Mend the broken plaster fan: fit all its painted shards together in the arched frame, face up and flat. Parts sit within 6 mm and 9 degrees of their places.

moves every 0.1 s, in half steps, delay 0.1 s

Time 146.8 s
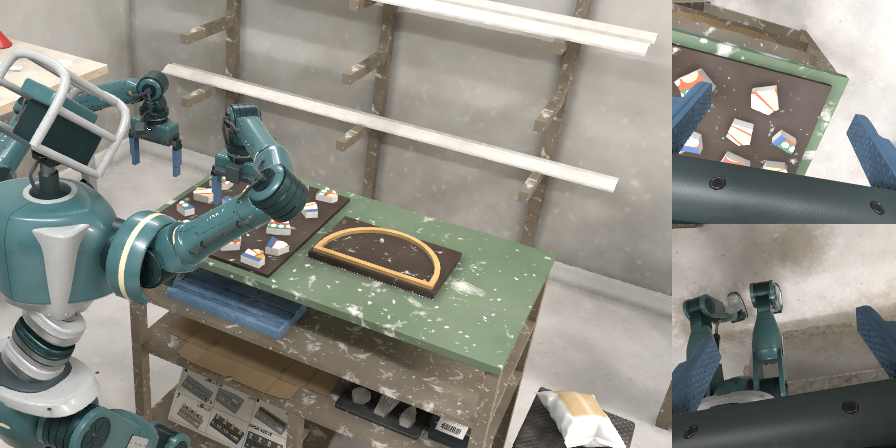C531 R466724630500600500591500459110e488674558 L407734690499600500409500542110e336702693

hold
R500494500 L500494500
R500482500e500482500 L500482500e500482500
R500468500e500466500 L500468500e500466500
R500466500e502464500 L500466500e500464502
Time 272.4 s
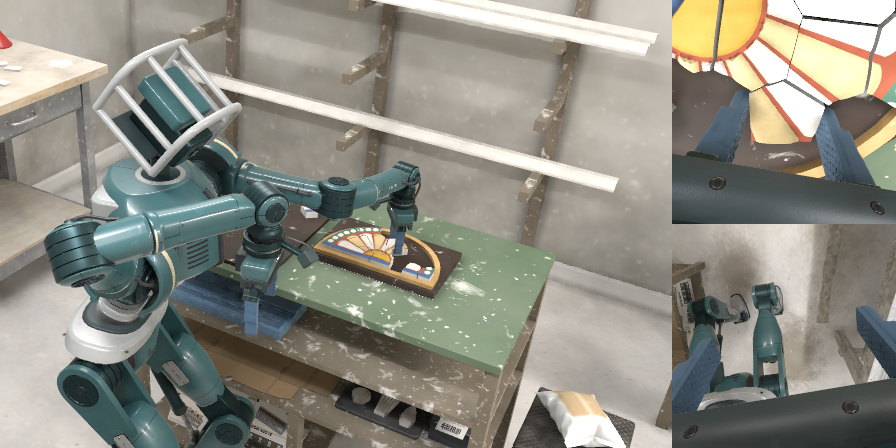C531 R484718527500600500479500402110e418668490 L565786701500600500488500599053e519720643

L498504500500502500507
L500502500
hold
L498486502
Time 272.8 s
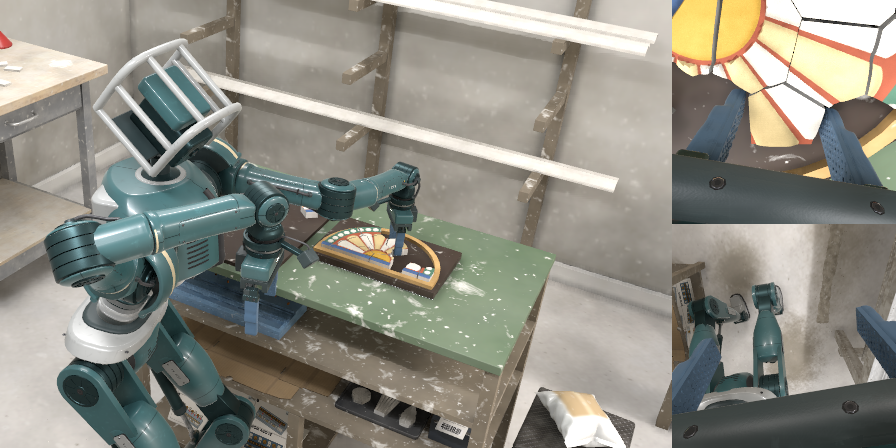C531 R484718527500600500479500402110e418669490 L565786701500600500488500599060e519721643

L493462505
L476452522500498500500
L447460548500496500500
L422476570500494500504
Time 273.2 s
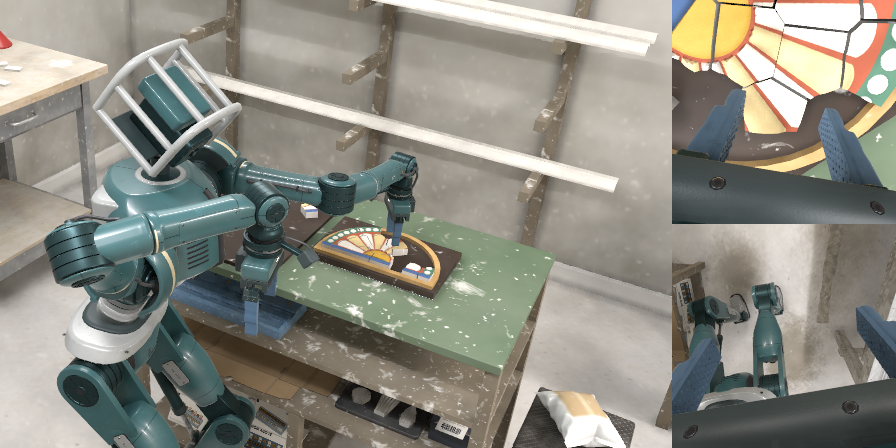C531 R484718527500600500479500402110e418668490 L561779705500600500488500599060e519717643

L405488582500494500500
L398496589500492502500
L395498594500492502500
L395498594500494500500
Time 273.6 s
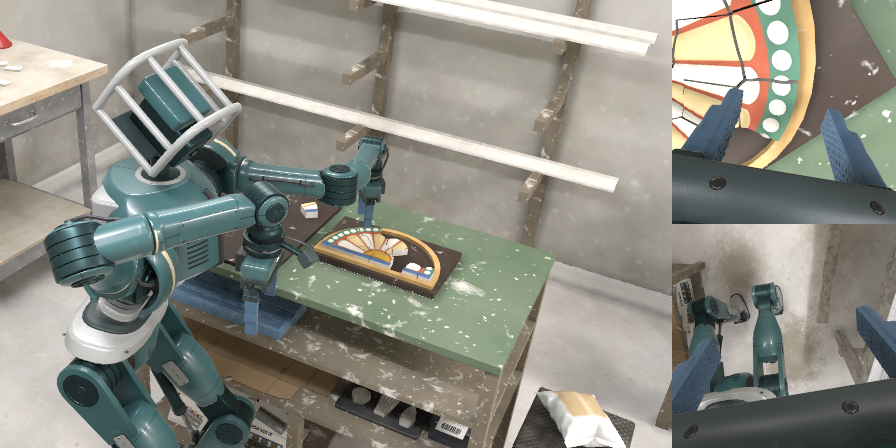C531 R484718527500600500479500402110e418669490 L538777725500600500482500598064e520715652

L398498591502494500500
L400498587502492502500
L405500582500494502500
L420506568500494500500
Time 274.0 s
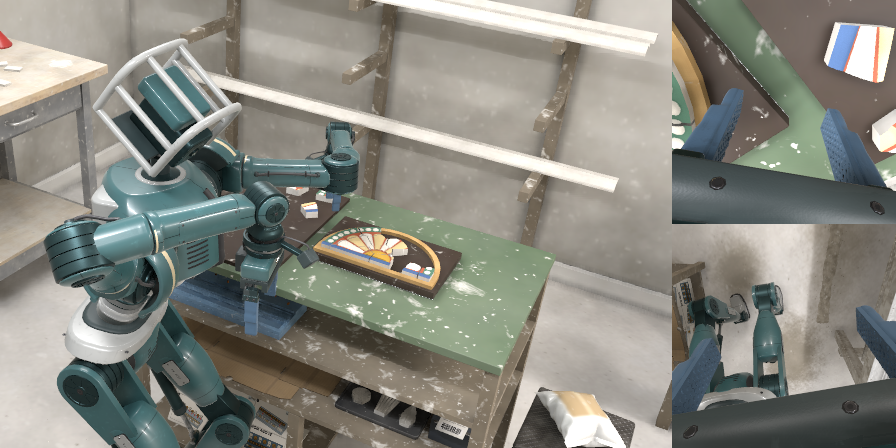C531 R484718527500600500479500402110e418669490 L519776741499600500478500597064e521715664

L442512547
L465514527
hold
hold
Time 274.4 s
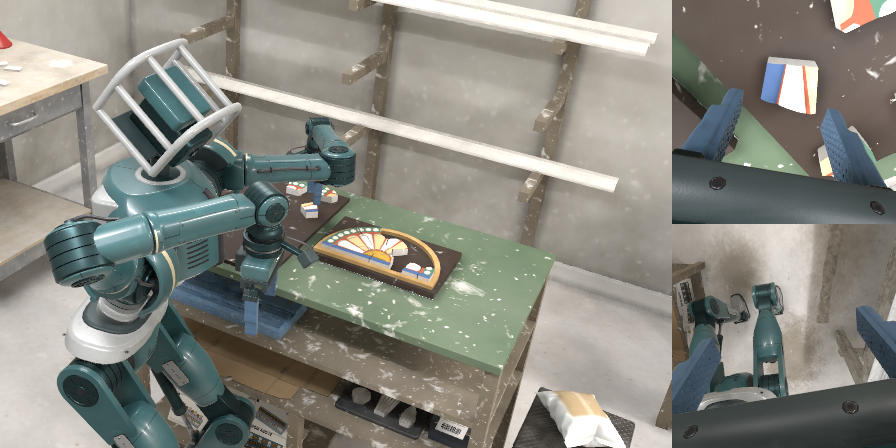C531 R484718527500600500479500402110e418669490 L508778750500600500476500597064e520715676

hold
hold
L499514504500498500500
L499526508
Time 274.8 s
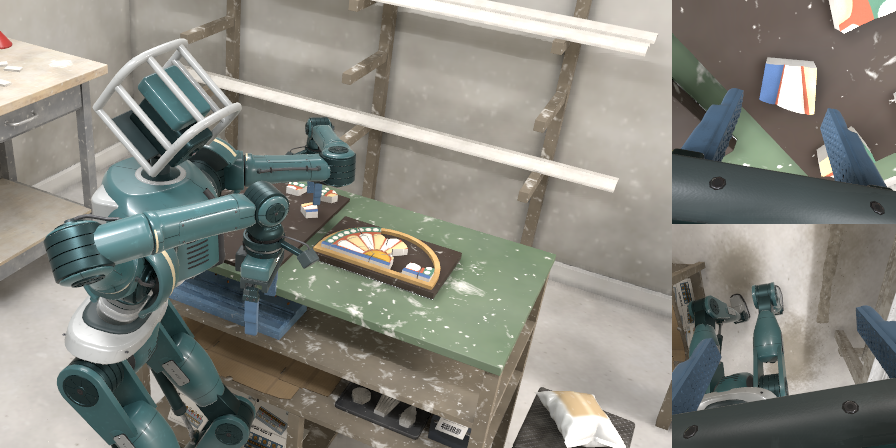C531 R484718527500600500479500402110e418669490 L508779750500600500476500597064e520716676

L499532506500498500500
L500532502
L500530500
L500528500
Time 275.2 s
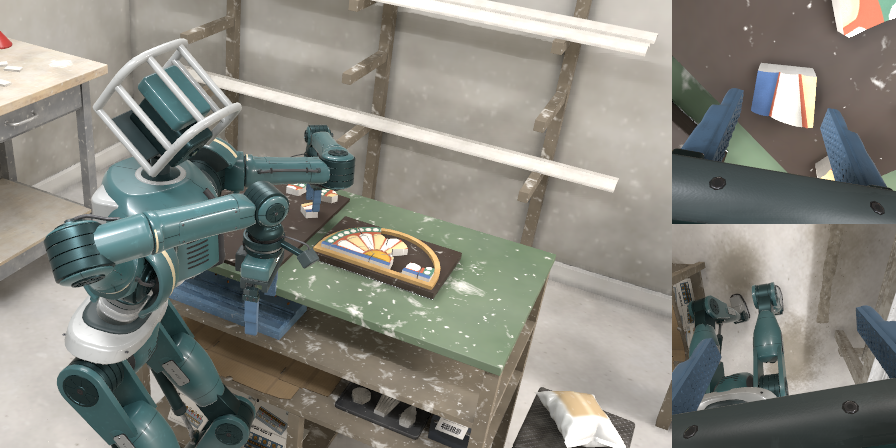C531 R484718527500600500479500402110e418669490 L508786751500600500474500597064e519719677

L500518500
hold
hold
L500498500500500500479
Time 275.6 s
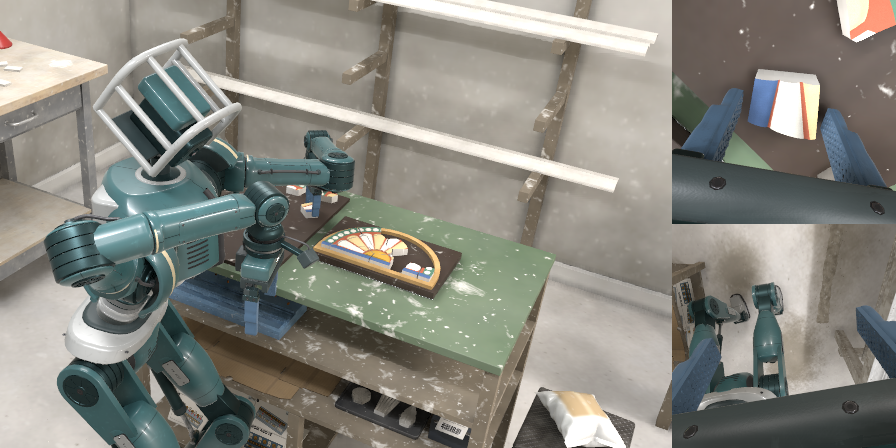C531 R484718527500600500479500402110e418669490 L508789751500600500474500597064e519721677

hold
hold
hold
hold
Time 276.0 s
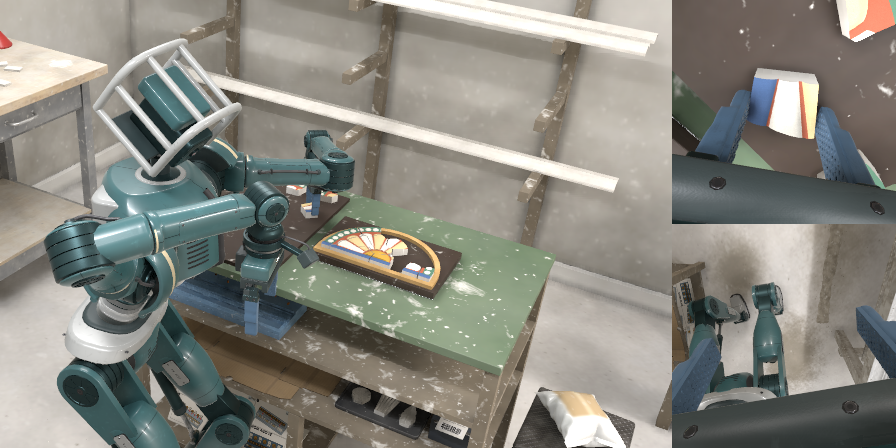C531 R484718527500600500479500402110e418669490 L508788751500600500474500597053e519720677

hold
L500478500
L503456496
L515440480500506500500
L533440463500512500500
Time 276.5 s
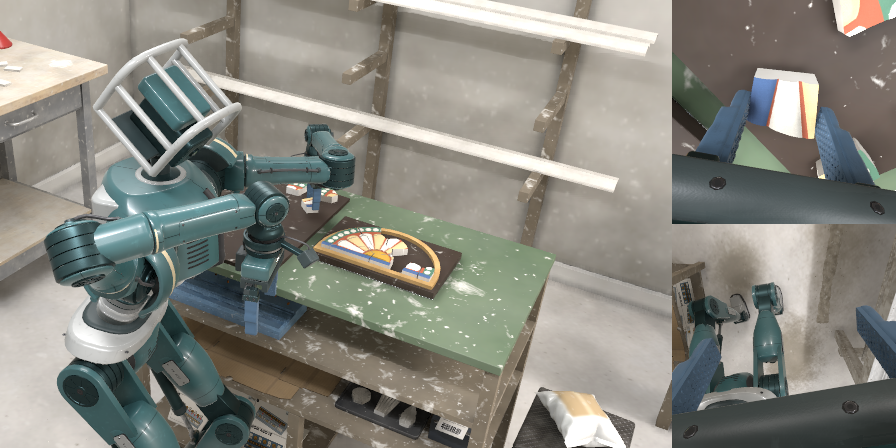C531 R484718527500600500479500402110e418668490 L509781749500600500476500597053e520717675

L554458440500518500500
L573480425500524502500
L583494414500528502500
L588500409500530500500
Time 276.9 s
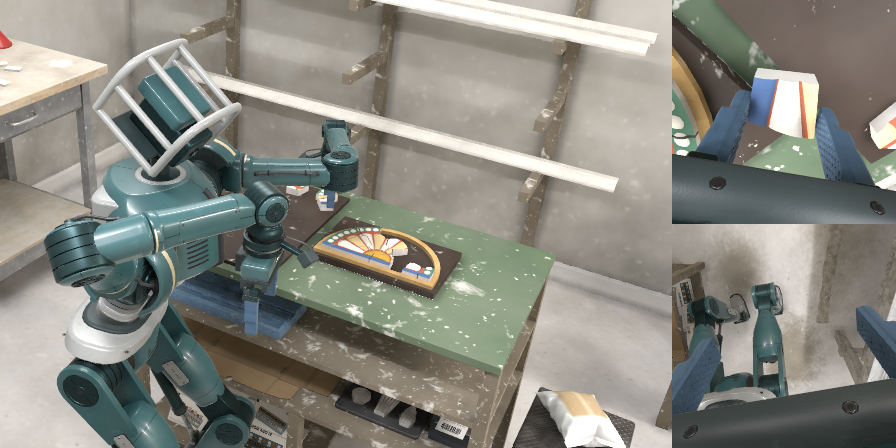C531 R484718527500600500479500402110e418668490 L521775737499600501490499599053e521714664

L589502403498530500500
L589502401498530500500
L589500403500530500500
L589498405500530498500
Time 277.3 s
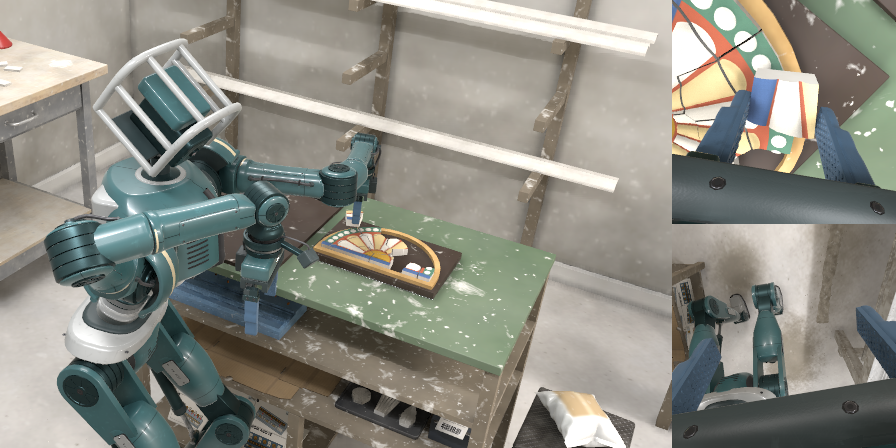C531 R484718527500600500479500402110e418668490 L540775717499600501512500599053e519714647

L589498405498530498500
L587500405498530500500
L584502408500528500500
L581506416500526500500
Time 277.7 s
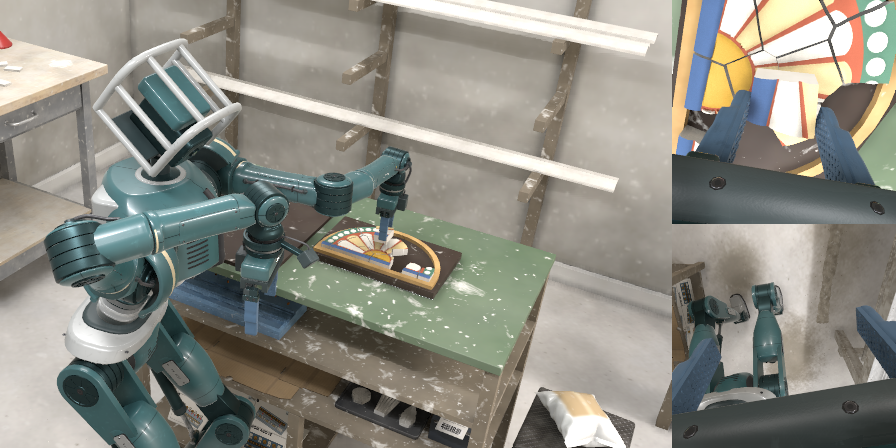C531 R484718527500600500479500402110e418668490 L559775697499600501533500594053e516714636

L561510437500518498500
L537516460498512498500
L517512481
L507504495500502500500
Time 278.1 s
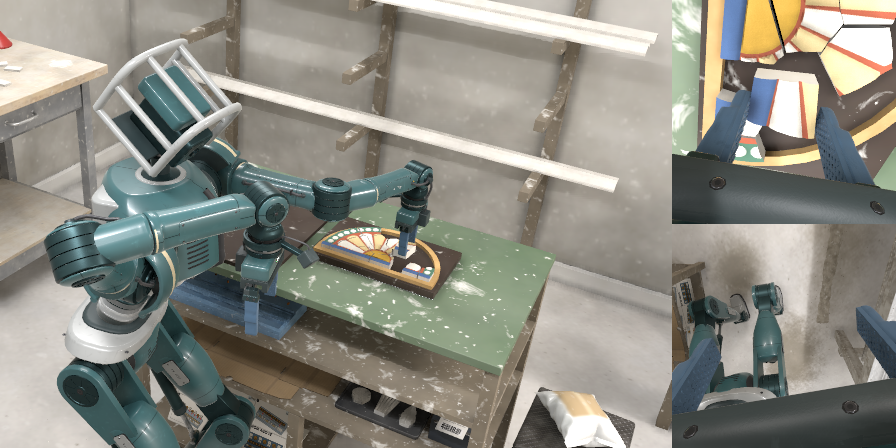C531 R484718527500600500479500402110e418669490 L571777684500600500545500589053e516716634

hold
hold
L498512502500498500500
L498526502500496500500
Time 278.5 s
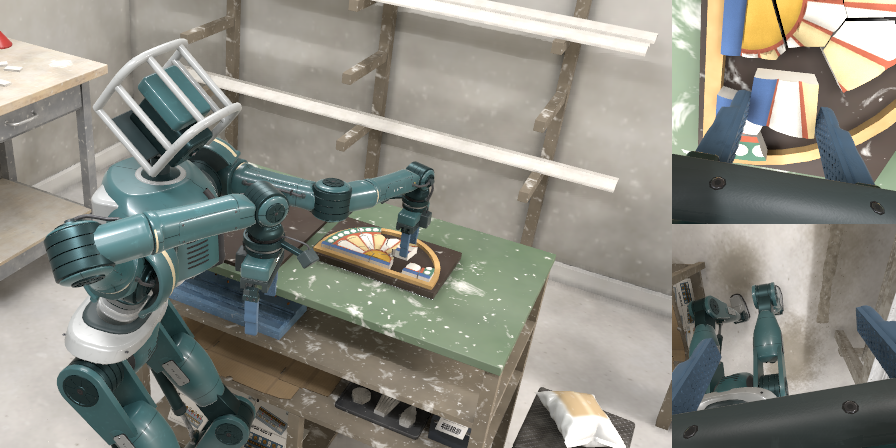C531 R484718527500600500479500402110e418669490 L571778684500600501545499589053e516717634

L498532502
L498530498
L494520489
L489510480
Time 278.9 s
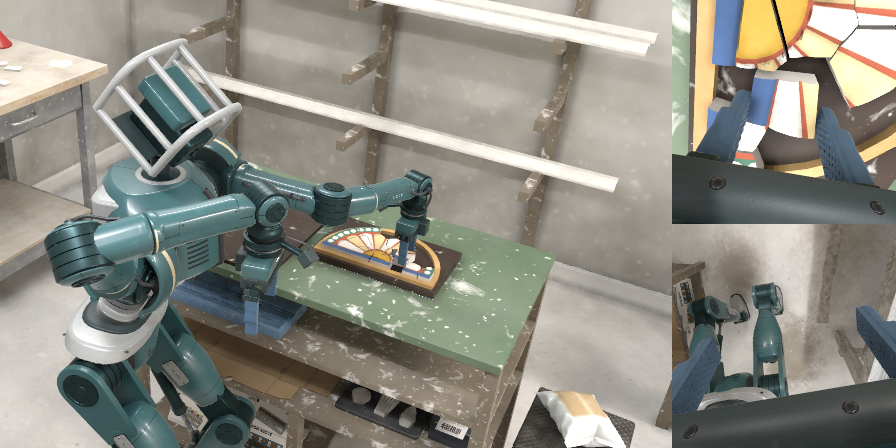C531 R484718527500600500479500402110e418669490 L571784684499600501544500590053e516719634

L486504475
L486502475
L487504480
L490504484
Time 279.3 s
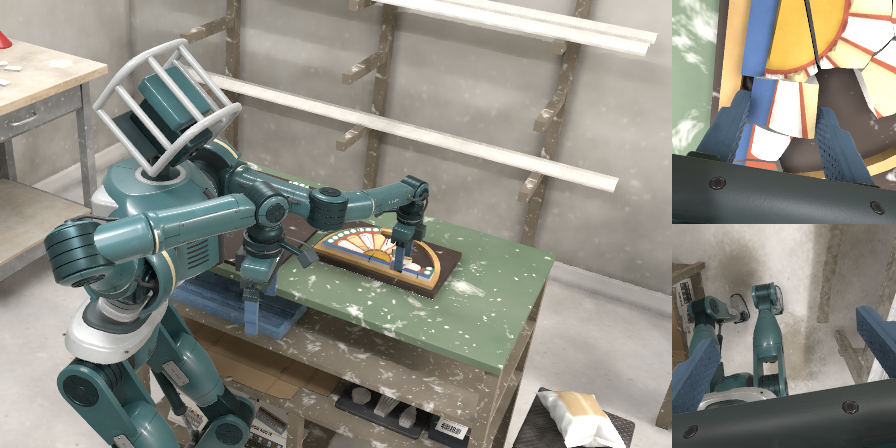C531 R484718527500600500479500402110e418669490 L568785679500600501544499590053e513720629

hold
L498502498
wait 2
L500500500500500500515
L500500500500500500507
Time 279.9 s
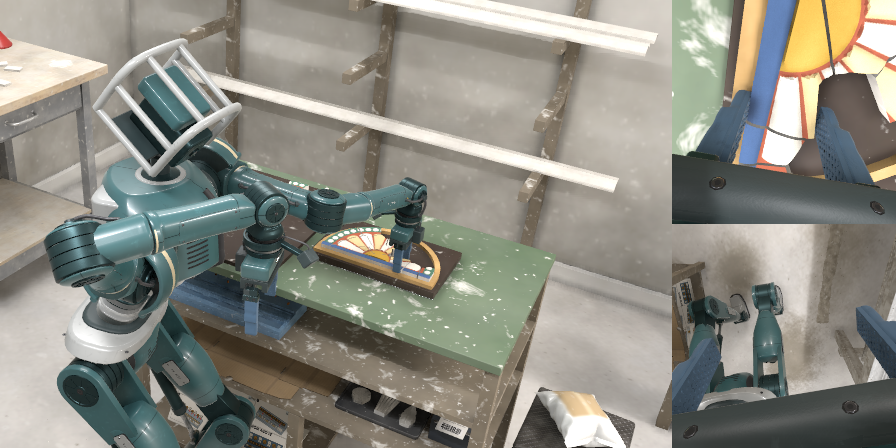C531 R484718527500600500479500402110e418668490 L567786678500600501544500590053e512720627

hold
hold
L498488502
L495466503
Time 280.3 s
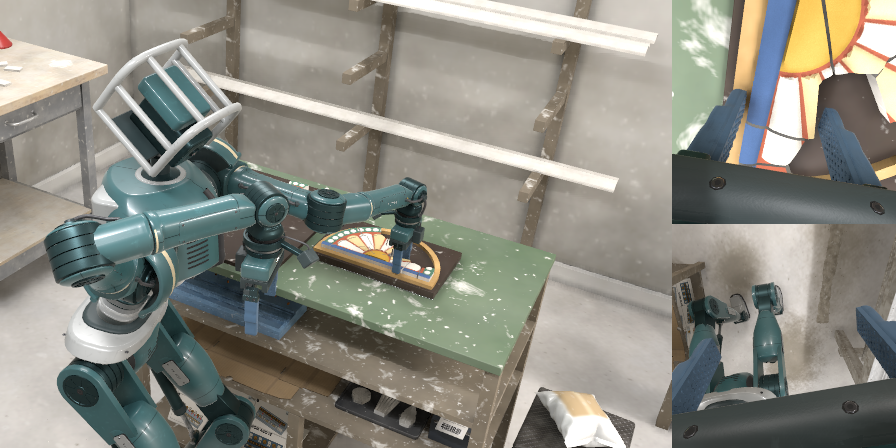C531 R484718527500600500479500402110e418669490 L567786678500600500544500590060e512720627

L480454521500506500500
L455460549500512500500
L431474572500516500510
L418484582500518500500e508482515
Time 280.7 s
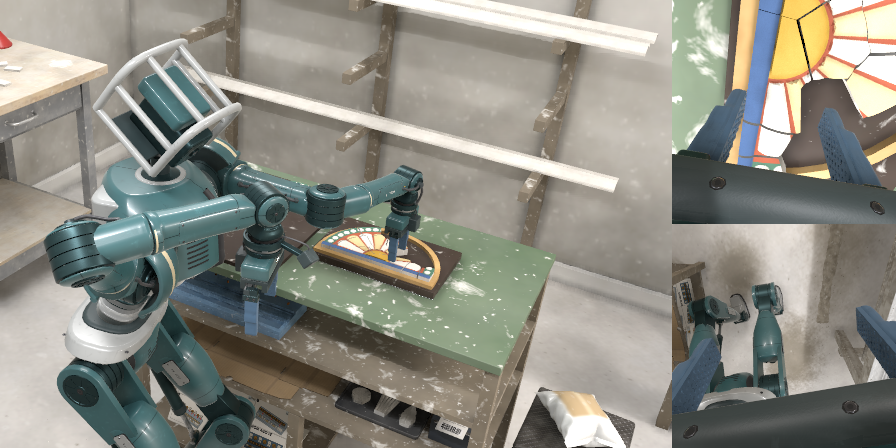C531 R484718527500600500479500402110e418669490 L562778683500600501547499588060e512716626

L411494587500520502500e512484526
L406500588500522502500
L405502586500522500500
L403498583500522500500
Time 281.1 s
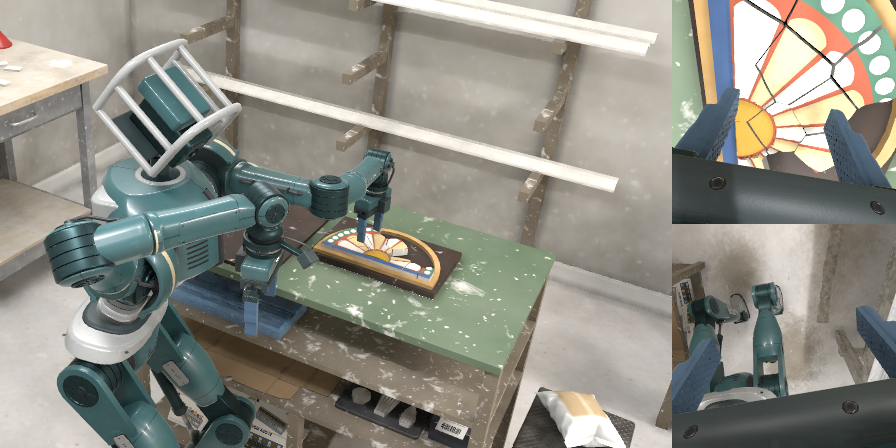C531 R484718527500600500479500402110e418669490 L543776700500600500560500580070e515713632

L401500583502522502500
L401502583502522502500
L399502581500520500500
L398502576500520500500
